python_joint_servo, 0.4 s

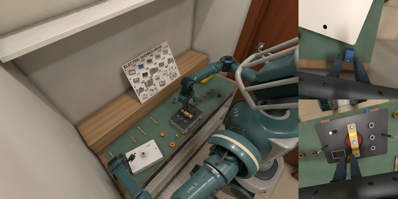R joints 89 17 -91 96 -91 89 -103, 428 -12 133, -1 0 -100, -3 100 0, 10. L joints 77 86 -93 85 -89 74 -101, 379 564 54, 0 0 -100, -99 16 0, 28. Torso joints 379. Base. Camera 48 534 936, 56 -38 -74, -66 -74 -13
right.servo_j([1.550, 0.302, -1.588, 1.677, -1.585, 1.552, -1.795])
right.gripper.move(0.010)
left.servo_j([1.345, 1.500, -1.623, 1.477, -1.560, 1.292, -1.756])
left.gripper.move(0.028)
torso.move(0.379)
base.move(0.000, 0.000, 0.000)

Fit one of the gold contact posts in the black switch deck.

right.servo_j([1.550, 0.075, -1.610, 1.482, -1.588, 1.524, -1.905])
right.gripper.move(0.000)
left.servo_j([1.344, 1.500, -1.624, 1.477, -1.559, 1.290, -1.757])
torso.move(0.380)
